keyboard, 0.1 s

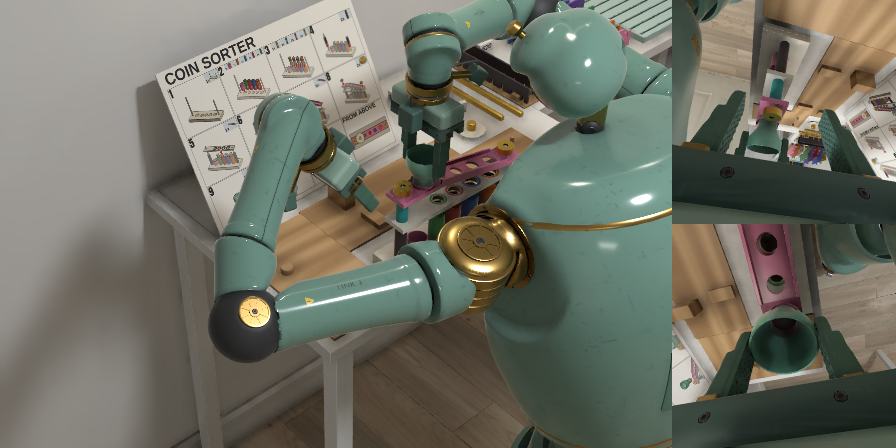R 130 1036 1382, 0 100 0, 64 0 -76, 55. L 18 1022 1291, 41 83 37, -66 0 75, 70. Base. Camera 1241, 0 64 76, 100 0 0

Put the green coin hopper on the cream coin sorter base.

R> z17
